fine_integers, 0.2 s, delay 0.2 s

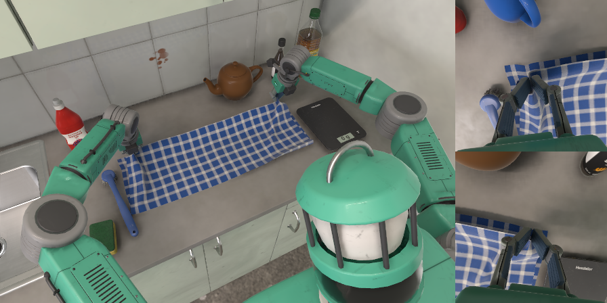R 742 -286 64, 31 0 -95, 2 -100 0, 3. L 707 260 66, 31 2 -95, 6 -100 0, 3. Base. Camera 12 226 884, 55 -24 -80, -40 -92 0
74231,-28607,6426,-31021,-236,-4851,311,70748,26021,6605,-30920,-856,-4931,311,0,0,0

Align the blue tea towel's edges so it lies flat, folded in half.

73953,-28598,6690,-31053,-245,-4914,18,70606,26102,6850,-30938,-797,-4889,3,-16,-16,0
